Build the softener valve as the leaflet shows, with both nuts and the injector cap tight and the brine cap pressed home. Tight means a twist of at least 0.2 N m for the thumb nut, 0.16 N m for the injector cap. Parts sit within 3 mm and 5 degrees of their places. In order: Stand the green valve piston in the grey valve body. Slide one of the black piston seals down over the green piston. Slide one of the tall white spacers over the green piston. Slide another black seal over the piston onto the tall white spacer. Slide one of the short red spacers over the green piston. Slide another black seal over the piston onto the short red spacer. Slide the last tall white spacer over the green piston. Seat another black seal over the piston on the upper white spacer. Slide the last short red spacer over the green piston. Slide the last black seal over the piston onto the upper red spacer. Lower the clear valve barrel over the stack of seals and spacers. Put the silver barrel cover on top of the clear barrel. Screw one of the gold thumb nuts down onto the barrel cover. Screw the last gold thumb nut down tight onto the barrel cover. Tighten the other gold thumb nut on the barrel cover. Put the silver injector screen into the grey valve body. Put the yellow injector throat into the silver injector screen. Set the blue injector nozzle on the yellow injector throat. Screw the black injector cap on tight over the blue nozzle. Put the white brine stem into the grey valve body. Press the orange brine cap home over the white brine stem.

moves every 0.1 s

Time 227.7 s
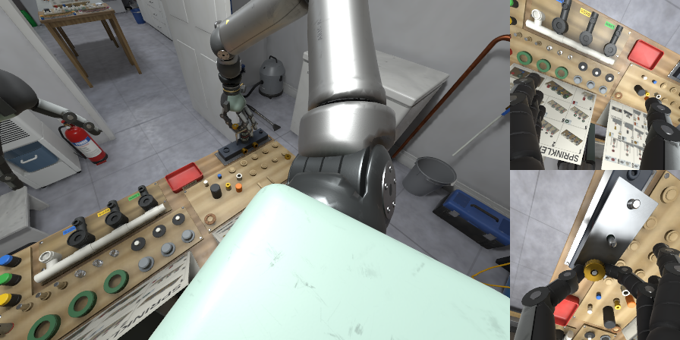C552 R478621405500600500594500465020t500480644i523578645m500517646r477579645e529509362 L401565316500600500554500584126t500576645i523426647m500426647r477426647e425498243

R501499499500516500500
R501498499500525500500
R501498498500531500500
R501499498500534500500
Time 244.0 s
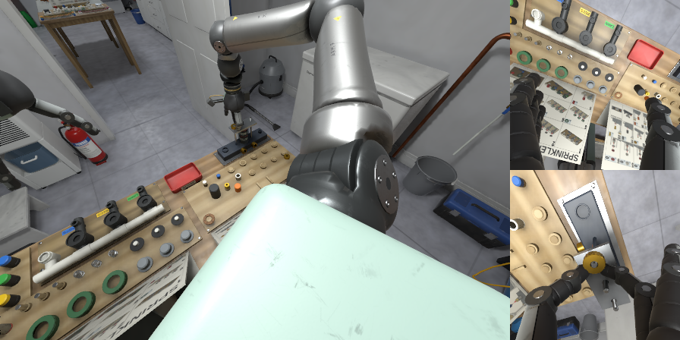C552 R479621406501600500472500596012t500484644i523589640m500514645r477588641e537526368 L400565315500600500554500584126t500576645i523426647m500426647r477426647e423498243

R489499495500516501500
R489499496500508501500
hold
hold
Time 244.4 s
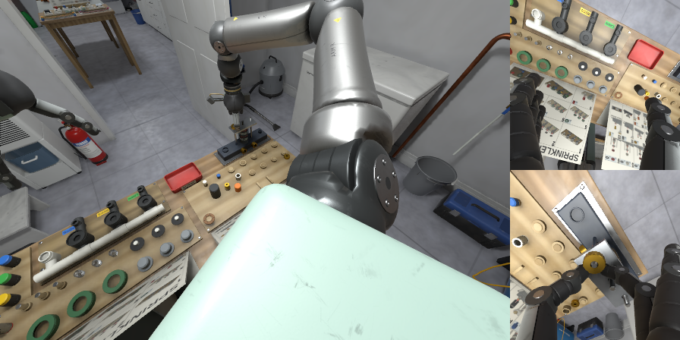C552 R479621406502600500488500599012t500484644i523589640m500514645r477588641e537527368 L400565316500600500554500584126t500576645i523426647m500426647r477426647e423498243

Rt500508497m500487495
Rt500503499m500496499
Rt500499500m500501500
hold
Rt500499500
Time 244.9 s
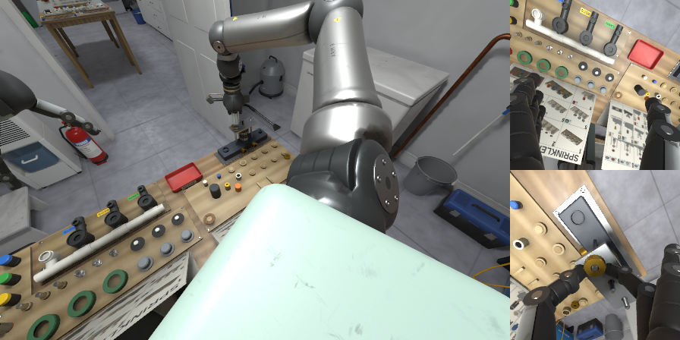C552 R478621406501600500488500599020t500480645i523589640m500519646r477588641e537527368 L400565316500600500554500584126t500576645i523426647m500426647r477426647e423498243

Rm500498499
Rt500500499m500499499
Rt500496499i500505497m500503499r500505497
Rt500494499i500507495m500505499r500506496
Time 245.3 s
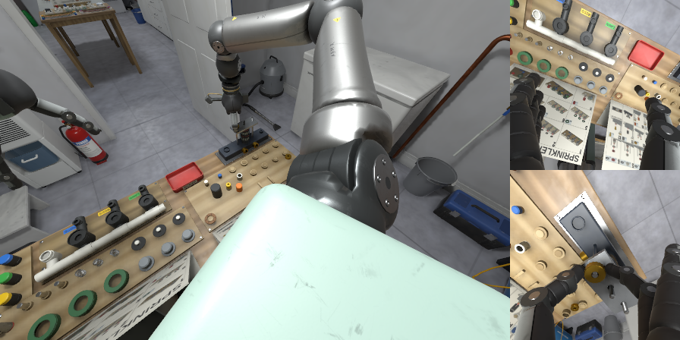C552 R477621405500600500487500599025t500477644i523590639m500520646r477589640e538527368 L401565316500600500554500584126t500576645i523426647m500426647r477426647e425498243

Rt500493500i500509493m500506500r500511491
Rt500494500i500506495r500509493
Rt500495500m500502501r500509493
Rt500499501i500504497r500506495
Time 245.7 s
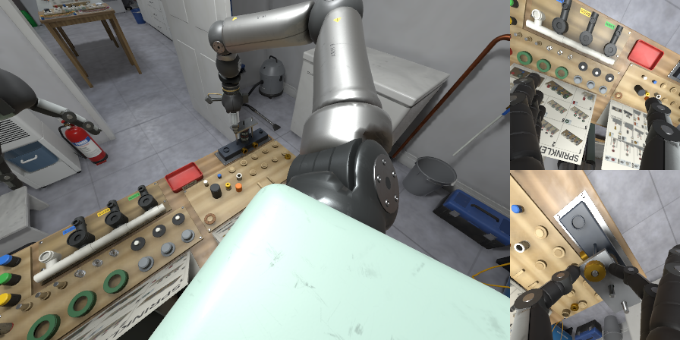C552 R477621405500600500487500599036t500471644i523594637m500525646r477600631e538527368 L401565316500600500554500584126t500576645i523426647m500426647r477426647e425498243

Rt500501501i500505496
Ri500504497
Rt500502500i500504497m500501501
Ri500504497
Ri500504496
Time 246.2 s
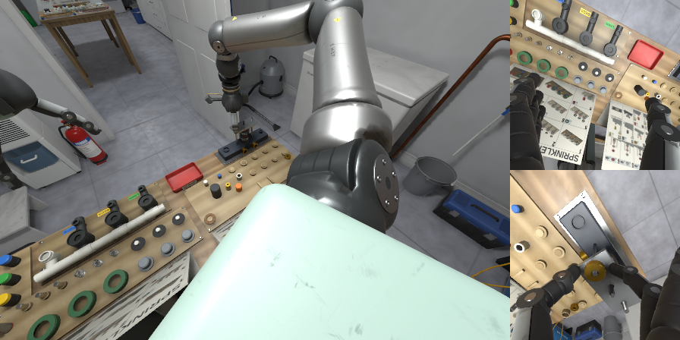C552 R477621405500600500487500599034t500473645i523598633m500525646r477602630e538527368 L401565316500600500554500584126t500576645i523426647m500426647r477426647e425498243

Ri500504496
hold
hold
R501499499
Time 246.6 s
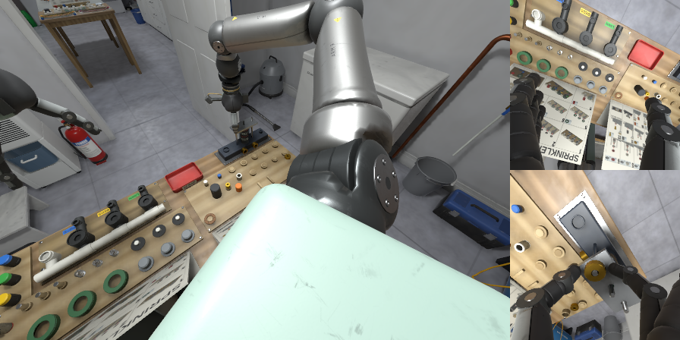C552 R477621405500600500487500599034t500473645i523602630m500525647r477602630e538527368 L401565316500600500554500584126t500576645i523426647m500426647r477426647e425498243

R501495499
R501491498500498500500e497491498
R500492498500489500500
R501496498500478500500e494490498
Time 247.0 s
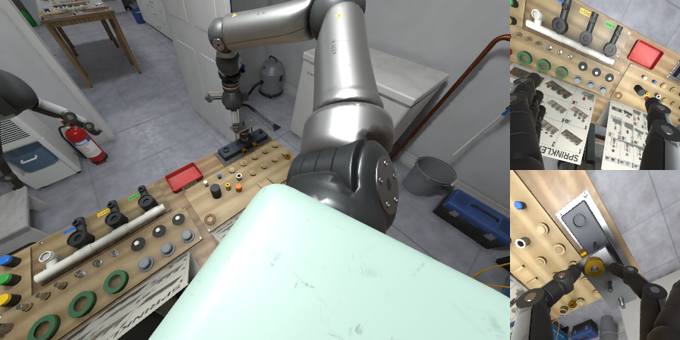C552 R477619405500600500480500598035t500473645i523602629m500525647r477602630e538524367 L401565316500600500554500584126t500576645i523426647m500426647r477426647e424498243

R501499499500464500500
R500498499500453501500m500500499
R500499498500449501500
R501499498501448500500
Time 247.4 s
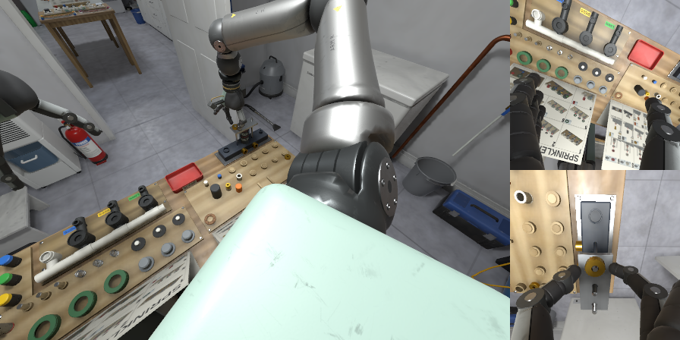C552 R478619405499600500425500566034t500473645i523602629m500525646r477602630e537521366 L401565316500600500554500584126t500576645i523426647m500426647r477426647e424498243

R501498498501448500500
R500498498500448500500
R500498499500448500500
R501499499500448500500
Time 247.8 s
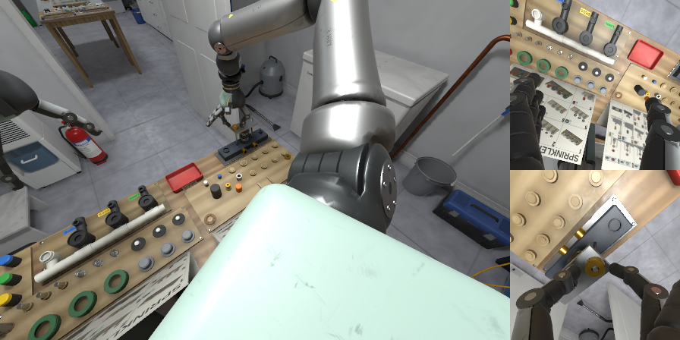C552 R478619405500600500400500503035t500473645i523602629m500525646r477602630e534516365 L401565316500600500554500584126t500576645i523426647m500426647r477426647e424498243

R501499499500448500500e493493497
R500499498500448500500
R500498498501449500500
R500498498501448500500
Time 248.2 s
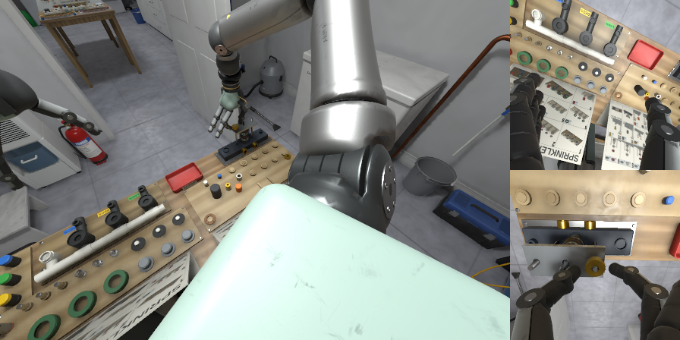C552 R478619405500600500435500424035t500473645i523602629m500525646r477602630e532512363 L401565316500600500554500584126t500576645i523426647m500426647r477426647e424498243

R500499498500448500500
R501499499500449500500
R501499499500448501500
R501499498500448501500
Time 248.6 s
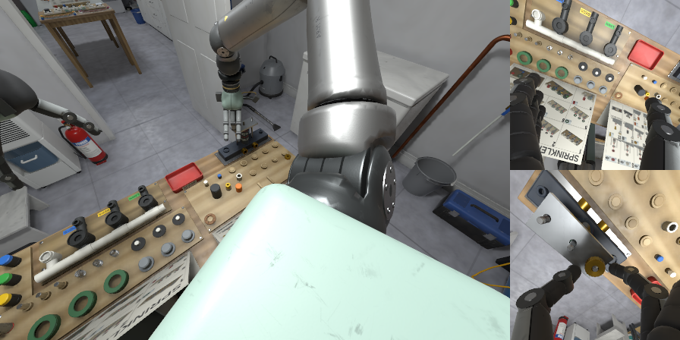C552 R478619405500600500498500400035t500473645i523602629m500525646r477602630e528507360 L401565316500600500554500584126t500576645i523426647m500426647r477426647e424498243

R501498498500448500500e489493496
R500498498501448500500e494498499
R500499499501448500500e497502501
R501499499500448500500e498503501
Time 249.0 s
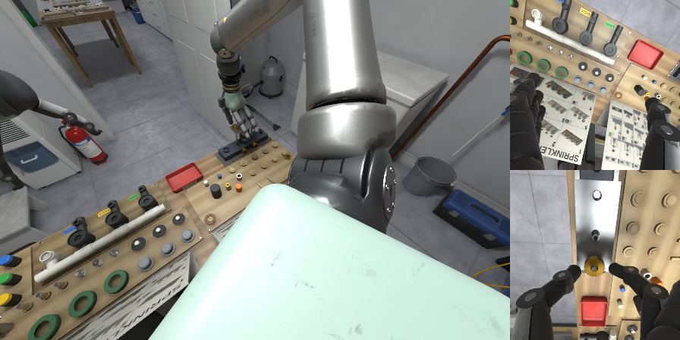C552 R478619405500600500570500428035t500473645i523602629m500525646r477602630e526505359 L401565316500600500554500584126t500576645i523426647m500426647r477426647e424498243

R501498499500448500500e498502501
R501498499500450500500e497500501
R500498498500459500500e499502502
R500499498500470500500
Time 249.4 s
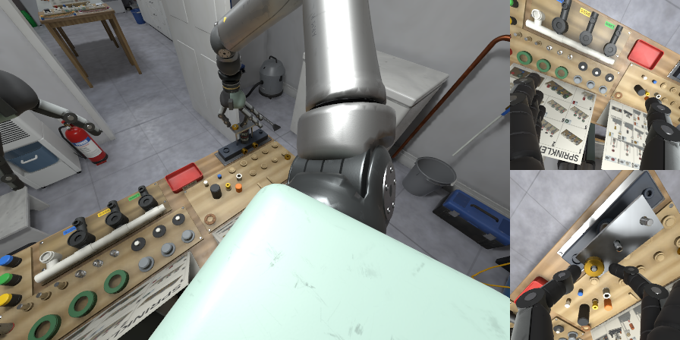C552 R478619405500600500600500502035t500473645i523602629m500525646r477602630e526505359 L401565316500600500554500584126t500576645i523426647m500426647r477426647e424498243

R500502499500484501500
R500504499
R501505498
R501504498
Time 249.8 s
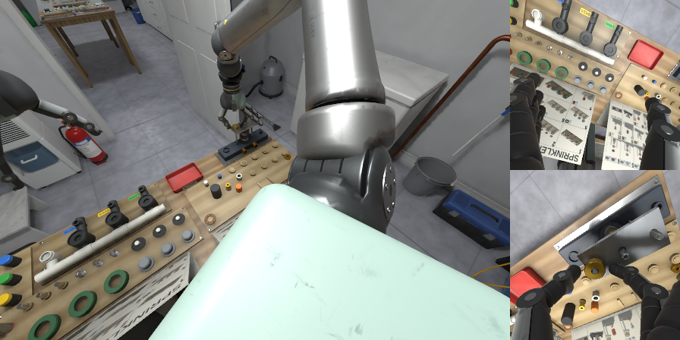C552 R478621406500600499599500517035t500473645i523602629m500525646r477602630e526505359 L401565316500600500554500584126t500576645i523426647m500426647r477426647e424498243

hold
hold
Rt500502500m500500501
R500500499t500505500m500496501
hold
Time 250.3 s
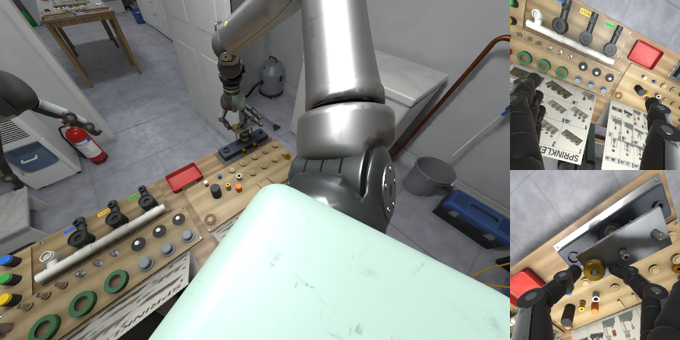C552 R478622406500600499599500516033t500474645i523602629m500525646r477602630e525506360 L401565316500600500554500584126t500576645i523426647m500426647r477426647e424498243

Rt500505500m500496500
Rt500505500m500495500
Rt500501500m500495500
Rt500503499i500499501m500495499
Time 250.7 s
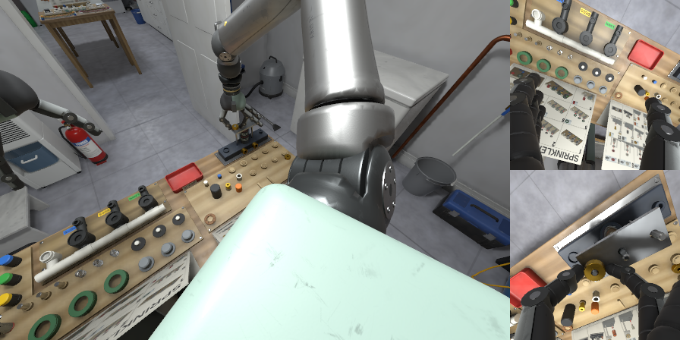C552 R478621406500600500599500516025t500478645i523602629m500521646r477602630e525506360 L401565316500600500554500584126t500576645i523426647m500426647r477426647e424498243

Rt500508497i500496503m500488496r500497502
Rt500514495i500494505m500480492r500494505
Rt500514495i500494505m500480492r500492507
Rt500515494i500494505m500480492r500493505
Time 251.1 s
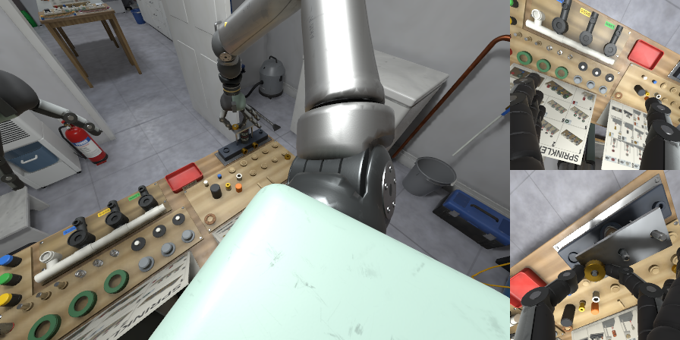C552 R478622406500600499599500516021t500479644i523597634m500518645r477594636e525506360 L401565316500600500554500584126t500576645i523426647m500426647r477426647e424498243

Rt500515495i500494505r500495503
Ri500493505r500496502
Ri500493504r500494504
Ri500493504r500493504
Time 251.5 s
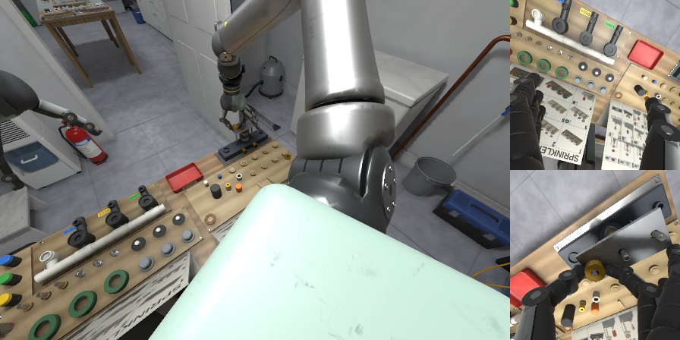C552 R478622406500600499599500516021t500480644i523589639m500519645r477588640e525506360 L401565316500600500554500584126t500576645i523426647m500426647r477426647e424498243

Ri500493504r500493504
Ri500493504r500496502
R500500498500503500500i500493504r500496502
R500500498500506500500
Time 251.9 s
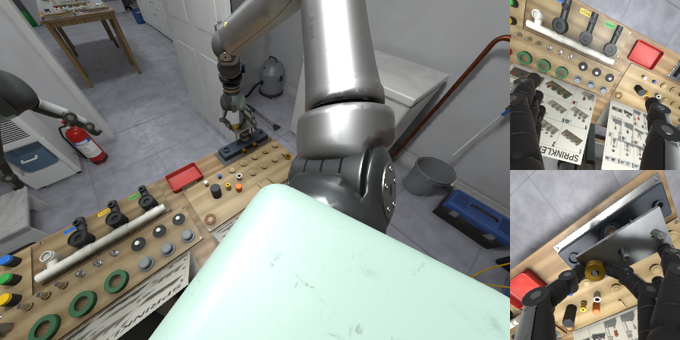C552 R478622406500600499599500513021t500480644i523581644m500519645r477582643e525506360 L401565316500600500554500584126t500576645i523426647m500426647r477426647e424498243

R501499499500508500500i500495502r500497502
R501499499500511500500
R501499498500512500500
R501499498501512500500r500500499
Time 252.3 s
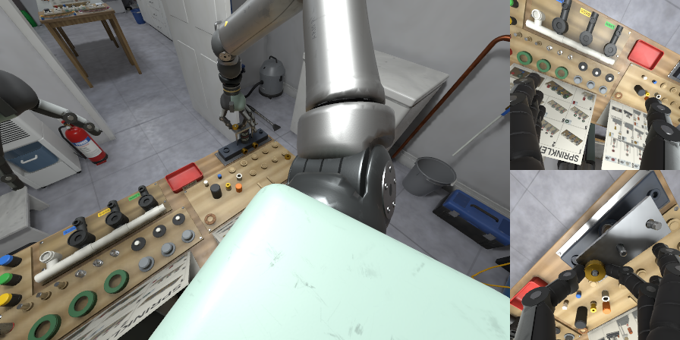C552 R478622406500600500600500497021t500480645i523577645m500519645r477580645e526507360 L401565316500600500554500584126t500576645i523426647m500426647r477426647e424498243

R501500498501510500500
R501500498500507500500
Rr500498501
hold
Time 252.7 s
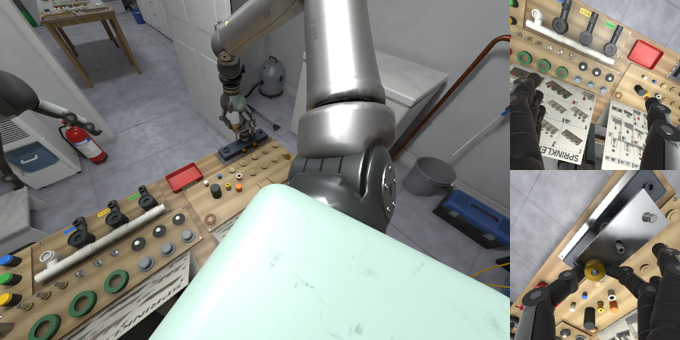C552 R478622405500600500599500489021t500480645i523577645m500519645r477579644e527508361 L401565316500600500554500584126t500576645i523426647m500426647r477426647e424498243

R501500499500501500500
hold
hold
R501500499500502500500
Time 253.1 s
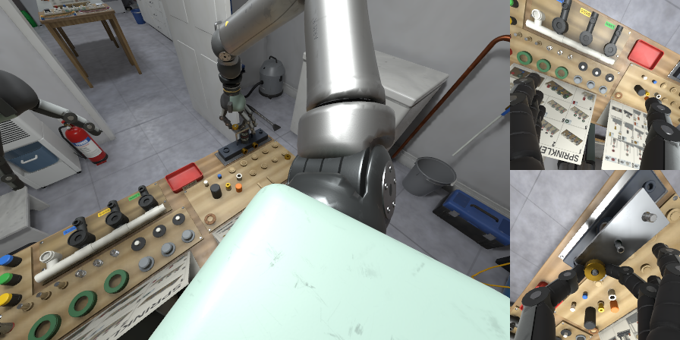C552 R478622405500600500599500489021t500480645i523577645m500519645r477578645e527508361 L401565316500600500554500584126t500576645i523426647m500426647r477426647e424498243

R501500499500505500500
R501499499500508499500
R501499500501510499500
R501499500501511500500
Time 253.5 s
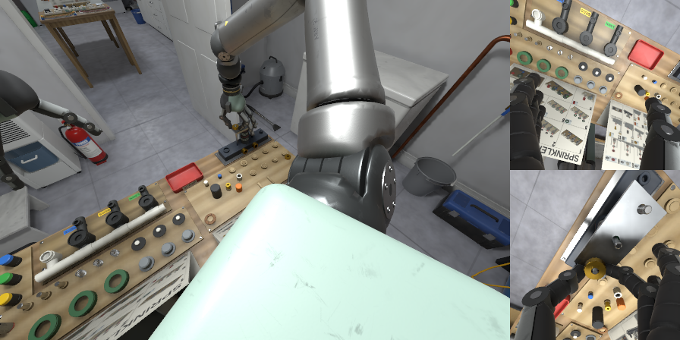C552 R478622405500600499597500477021t500480645i523577645m500518645r477578645e528508361 L401565316500600500554500584126t500576645i523426647m500426647r477426647e425498244

R501499501501511500500t500514495m500481493
R502499502501510500500
R502499502501508499500
R502499503
